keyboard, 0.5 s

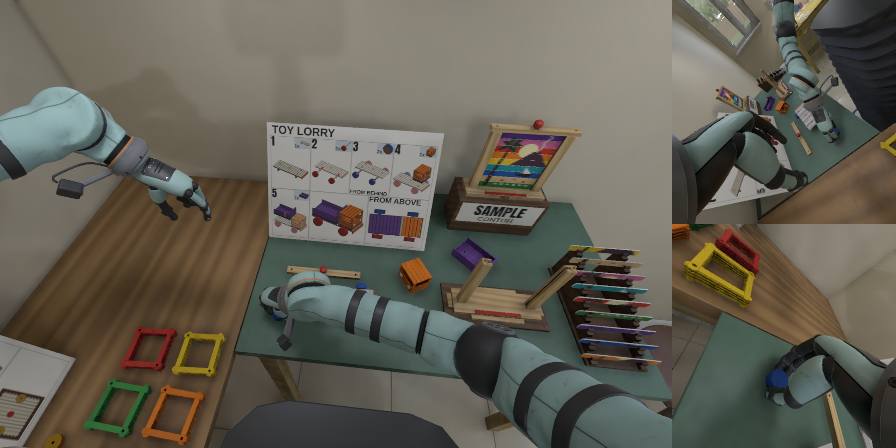R -133 672 293, 0 100 0, -81 0 58, 23, tips 13 21 104, 18 56 105, 3 57 105. L -259 413 361, 0 100 0, -100 0 2, 30, tips 12 -9 105, 12 -68 105, 6 -36 62. Base. Head 6 49. Camera 685, 0 77 64, 100 0 0

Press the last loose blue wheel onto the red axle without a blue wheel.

R> r34 x15
